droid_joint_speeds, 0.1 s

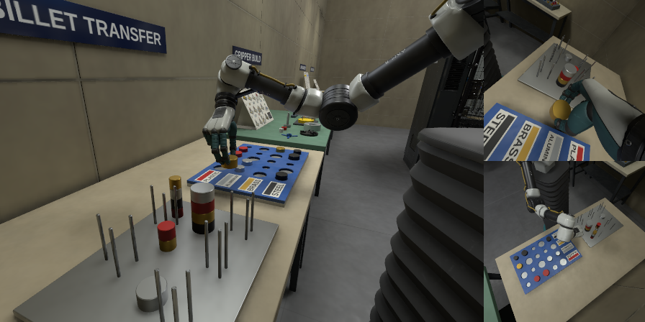R joints 31 36 79 72 -104 -55, 468 -361 120, -18 8 -98, 43 90 0, 38, tips 14 20 124, 24 73 126, 7 73 125, -10 43 56, -22 41 51. Torso joints 457. Base. Camera 463 276 339, -5 -94 -34, -100 4 3

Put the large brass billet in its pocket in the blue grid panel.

[-0.30, 0.45, -0.19, 0.39, 0.18, -0.39, 0.76, 0.000, 0.000, 0.000, 0.000, 0.000, 0.000, 0.000, 0.000, 0.000, 0.000, 0.000, 0.000, 0.000, 0.000, 0.000, 0.000, 0.000, 0.000, 0.00]
